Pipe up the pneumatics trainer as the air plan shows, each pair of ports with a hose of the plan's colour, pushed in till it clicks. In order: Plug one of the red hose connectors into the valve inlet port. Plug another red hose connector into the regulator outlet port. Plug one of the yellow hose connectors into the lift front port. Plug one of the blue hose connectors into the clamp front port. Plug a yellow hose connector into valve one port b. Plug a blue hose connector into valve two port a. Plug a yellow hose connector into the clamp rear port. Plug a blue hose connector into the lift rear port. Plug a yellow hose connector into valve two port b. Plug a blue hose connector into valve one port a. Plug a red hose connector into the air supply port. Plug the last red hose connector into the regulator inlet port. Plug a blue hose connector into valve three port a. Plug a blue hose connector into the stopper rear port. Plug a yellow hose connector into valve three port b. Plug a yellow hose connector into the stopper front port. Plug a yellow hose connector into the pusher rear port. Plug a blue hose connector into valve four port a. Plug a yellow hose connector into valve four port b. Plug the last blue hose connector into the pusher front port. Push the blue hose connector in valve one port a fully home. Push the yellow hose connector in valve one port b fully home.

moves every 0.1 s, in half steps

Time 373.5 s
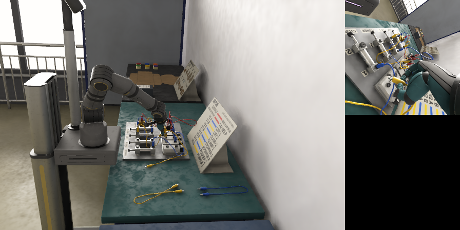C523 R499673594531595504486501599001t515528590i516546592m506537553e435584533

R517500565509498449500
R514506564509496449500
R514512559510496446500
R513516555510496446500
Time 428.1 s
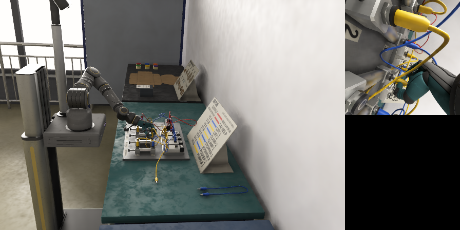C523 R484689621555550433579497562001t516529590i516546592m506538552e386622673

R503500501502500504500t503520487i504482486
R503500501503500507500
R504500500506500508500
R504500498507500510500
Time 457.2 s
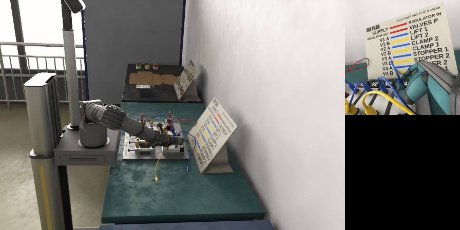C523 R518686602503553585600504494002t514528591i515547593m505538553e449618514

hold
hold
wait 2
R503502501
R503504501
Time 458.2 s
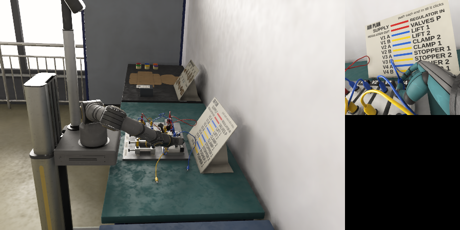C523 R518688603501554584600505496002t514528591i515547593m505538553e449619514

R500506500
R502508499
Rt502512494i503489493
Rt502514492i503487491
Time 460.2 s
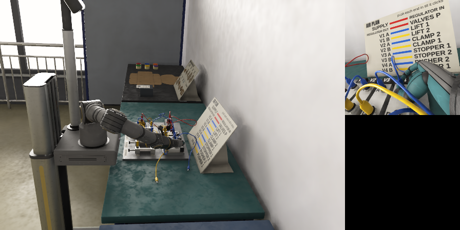C523 R518691602502553584600504496002t515528591i516547593m505538553e450621514

hold
hold
hold
R501508502
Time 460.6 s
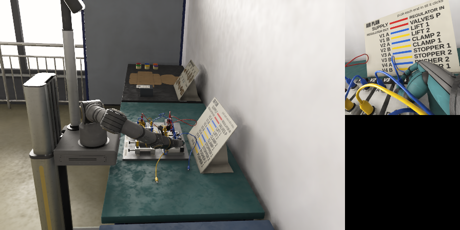C523 R518691602502554584600504496002t515528591i516547593m505538553e450621514

R501504502
R501500502
R501498502
hold
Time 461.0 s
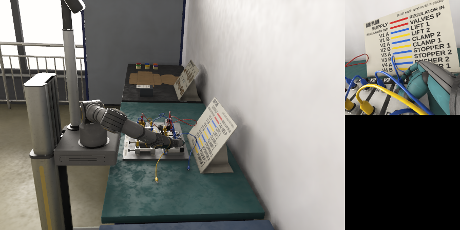C523 R518690602501554584600505496002t515528591i515547593m505538553e450621514

hold
R500498500
hold
hold
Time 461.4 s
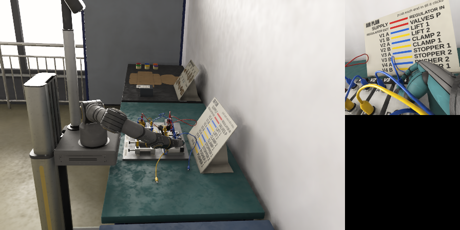C523 R518690602501554584600505496002t515528591i515547593m505538553e450621514

hold
hold
hold
hold
Rt503521487i505481486m500500501
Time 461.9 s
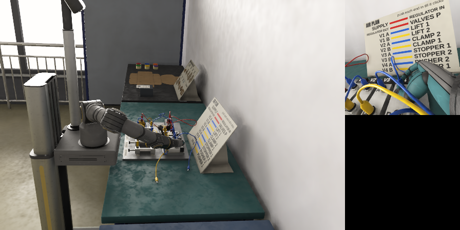C523 R518690602501554584600505496002t515528591i515547593m505538553e450621514

Rt501511494i502492493m500499504
Rt500498498i500505498m500499507
Rt500493500i499510499m500501506
Rt500492501i498511500m500500505
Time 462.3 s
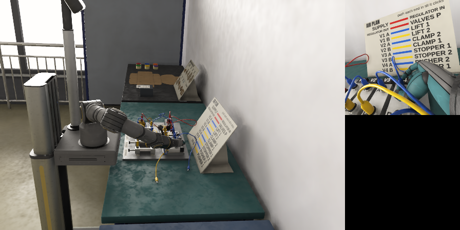C523 R518690603501554584600505496008t514525591i515554591m505537559e450621514

R502500499t500493500i499507500m500500504
Rt500498500i500502500
Rt500500499
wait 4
R501484482
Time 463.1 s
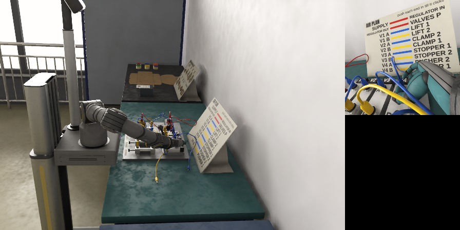C523 R518690603501554584600505496013t514521590i515558592m505537562e450621514

R500468465
R501448452
R500432450
R499406457498498501500
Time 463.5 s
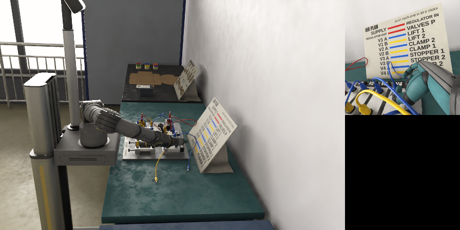C523 R518684597501554584600505495013t514521590i515558592m505537563e443620510

R500386465496498500500
R499370472483496501500
R499368477470496500500
R495378474457494501500
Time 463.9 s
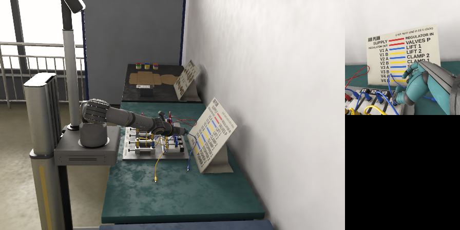C523 R518666591500559580600504496013t514521590i515558592m505537563e434608511

R492394466452492499500
R489412455450492500500
R488428440449492498500e447444533
R487444429447492499500
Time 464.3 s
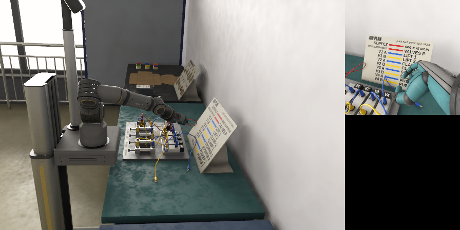C523 R517651584498578562600503499013t514521590i515558592m505537563e425592519

R485458424447492499500
R485470419447492499500
R483482420449492498500
R484492422449492498500
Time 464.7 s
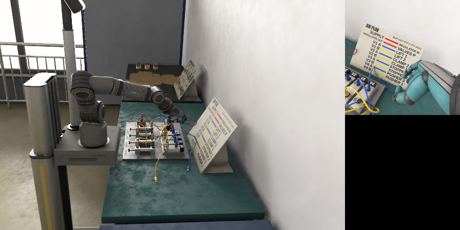C523 R514646572497592538600502503013t514521590i515558592m505537563e418587522

R486502426448492496500
R486510432448490496500
R488514442448490496500
R491518454453492496500
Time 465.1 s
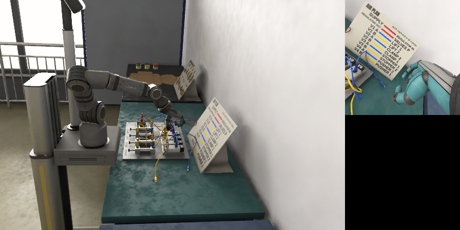C523 R512647560498599512600501507013t514521590i515558592m505537563e414583527

R492518466455492495500
R496516480464494496500
R498514490471494497500
R500510496
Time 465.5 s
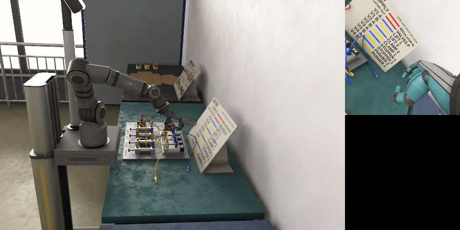C523 R511650555500600491599500510013t514521590i515558592m505537563e413578534

R501506497488498498500
hold
hold
hold
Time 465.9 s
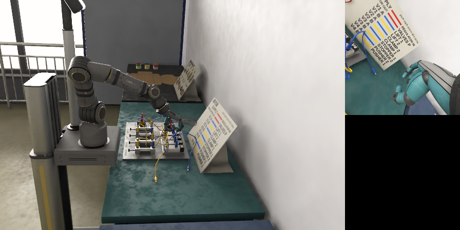C523 R511651555501599486599500511013t514521590i515558592m505537563e413577537

hold
B496500500
B483498500
R498498501 B467497500
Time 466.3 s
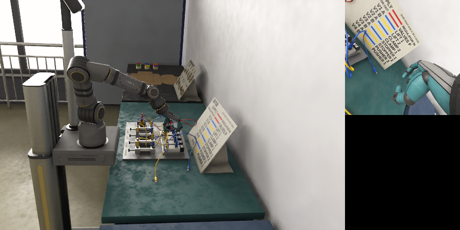C523 R508651554501599485599501511013t514521590i515558592m505537563e411577537

B454496500
B450496499
B455496499
B467497500
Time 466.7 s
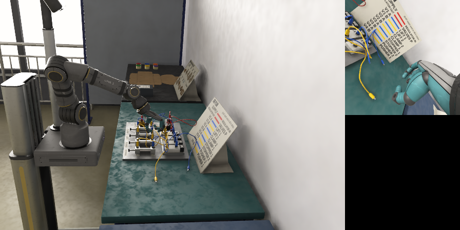C523 R488650550502599486599500511013t514521590i515558592m505537563e393577533

B484498500
R509502501501500502500
hold
hold
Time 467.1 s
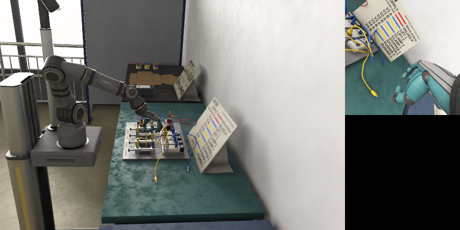C523 R487651550501599486599501511013t514521590i515558592m505537563e389577532

hold
hold
hold
R505518496491500499500
R506536493482500499500
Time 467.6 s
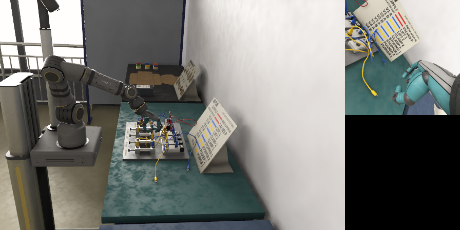C523 R486651550501599485599501511013t514521590i515558592m505537563e389576533

R509556490478500499500
R511564489480500498500
R512568486481500497500e554476597
R513568484483500496500e557488572
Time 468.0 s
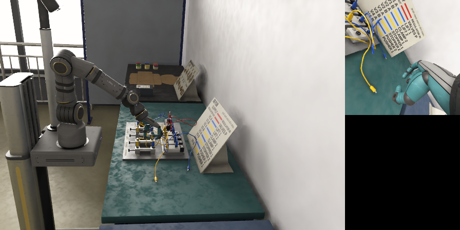C523 R488660548502597474599501511013t514521590i515558592m505537563e396572546

R512574482483500496500
R513584479484500498500
R515598479481500497500
R517610478480500498500
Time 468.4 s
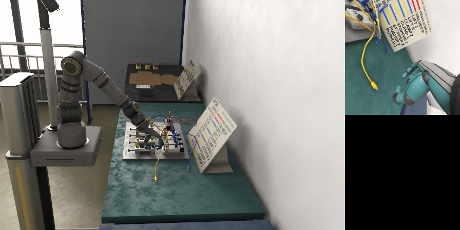C523 R489672545502594466599501510013t514521590i515558592m505537563e406574545

R518614481479500496500
R517608484479500496500
R514598487481500495500
R509584492482500494500
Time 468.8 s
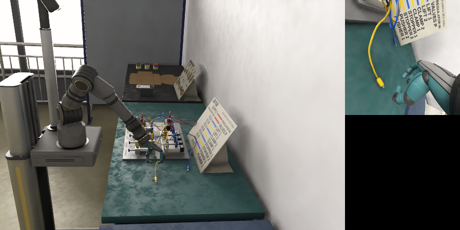C523 R492689541504590456599501510013t514521590i515558592m505537563e420586532

R504566494485500495500
R501542497
hold
R500508500
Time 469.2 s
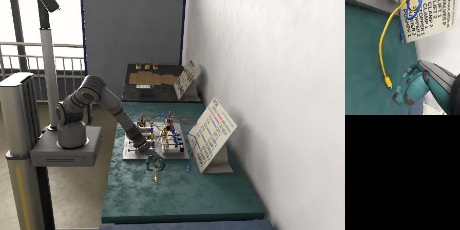C523 R492697541505587450599500510013t514521590i515558592m505537563e427593528

hold
hold
hold
R504518498501498502500
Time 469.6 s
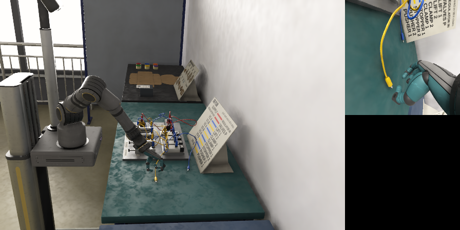C523 R492698541505587450599500510013t514521590i515558592m505537563e427594528

R508536499
R508548499501496502500
R507548497
R505542496
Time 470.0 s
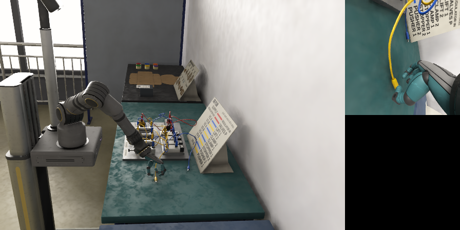C523 R494704540505587450599501512013t514521590i515558592m505537563e430599526

R502538495
R501526497
hold
hold
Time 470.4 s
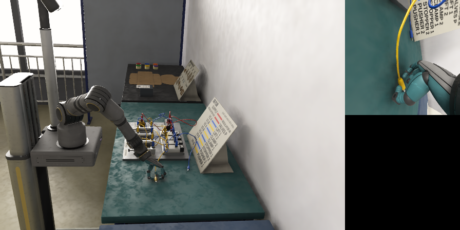C523 R494708540506587450599500512013t514521590i514557591m505537563e432603525

hold
hold
Rt500505500i500495500
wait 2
Ri500495500
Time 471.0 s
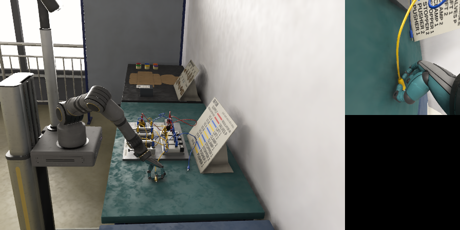C523 R494708540506587451599500512007t514526590i515553591m505537563e432603525

hold
Rt500501500i500496500
Rt500502500i500496500
Ri500496501
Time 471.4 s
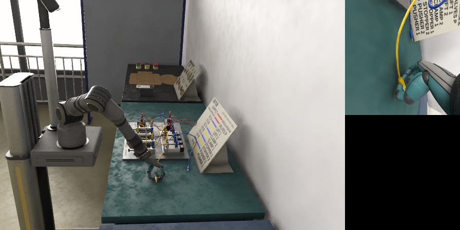C523 R494708540506587451599500512004t514527590i515550591m505537563e432603525

Rt500501499i500498499
Rt502509495i502492495m500500498
Rt502516491i503486490m500500497
hold
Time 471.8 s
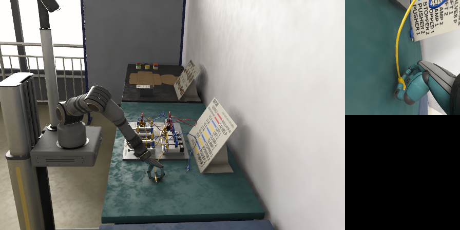C523 R494708540506587451599500512002t515528589i516548590m505537561e432603525

Rt501513493i502487493m500500497
R496486502502500499500t502516491i503485491m500500497
R491458508504500500500t502517490i503484490
R483426516513502501500t502516491i503485490m500500497
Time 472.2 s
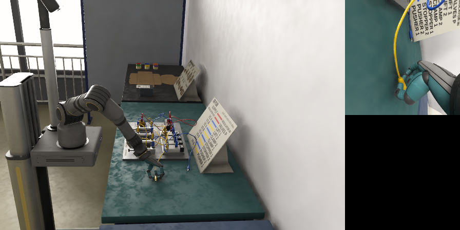C523 R493707540506587451599500512001t515529590i515548591m506537557e431601525

R477402527528504503500t501512494i502489493
R474392537539506505500t501507497i502493496m500500498
R474388546547508504500t501509496i501491495m500500498
R477392553550508505500t502511495i501489494m500500498
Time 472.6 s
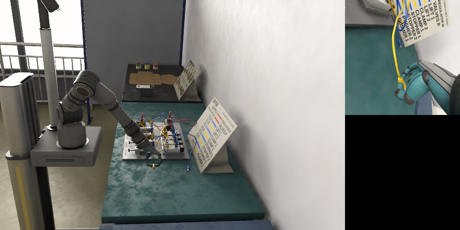C523 R489692545503594466600500510001t515529590i517548591m506537555e419587530

R480398561552508504500t502513493i502487492m500500498
R485410567552508504500t502515492i503486491m500501498e428430596
R495420570551508502500t502517490i504484489e440454564
R503432573551508502500
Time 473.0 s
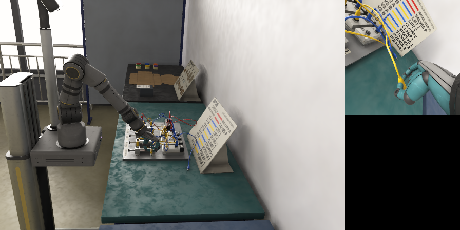C523 R486677556500600492600501505001t515529590i516547591m506538553e407575542

R512444573552508500500
R517456575552508500500
R523468575554508499500
R526480576552508500500
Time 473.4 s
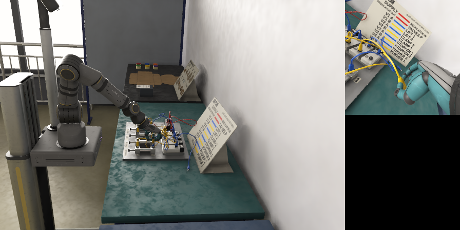C523 R488670568500598519600500501001t515529590i515547591m506538552e404576536

R531494574552508500500
R533506573552508500500
R536516569552508500500
R537524567551508498500
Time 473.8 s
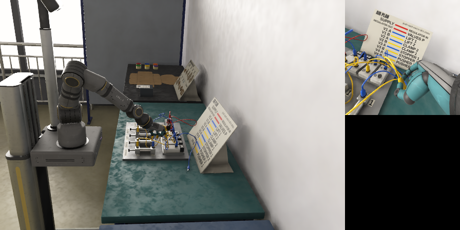C523 R493669581501589545600500497001t515529590i515547591m506538552e410581531

R538530564553508497500t501515491i503485489
R539534562552508495500t502517490i504483488
R537538556552510495500t502516491
R535542551550510494500
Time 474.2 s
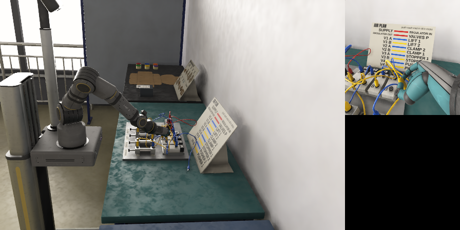C523 R499674591505573568600500493000t515530589i516547591m506538552e422587531

R532544545550510494500
R527544538548508495500
R521542530545508494500t502515492i504485489
R515540524540508496500t502513493i503486490
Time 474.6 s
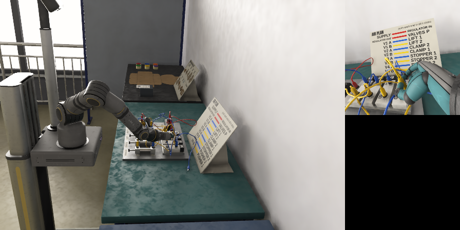C523 R504680598510554584599500488000t515530589i516547591m506538552e432600527

R510540519531506496500t501509496i502490494
R508536514523504497500t501506498i502493496
hold
hold
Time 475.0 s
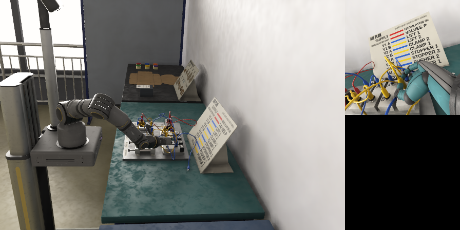C523 R505685601513541590599500486001t514529590i517547591m506538552e436611523

R501504502t501509496i500491496
hold
hold
hold
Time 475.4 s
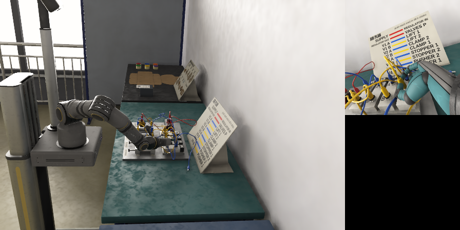C523 R505686601513540591599500486001t514529590i517547592m506538552e437612523

hold
hold
R502502499503500507500
R502504499507500517500
R504506498509500522500
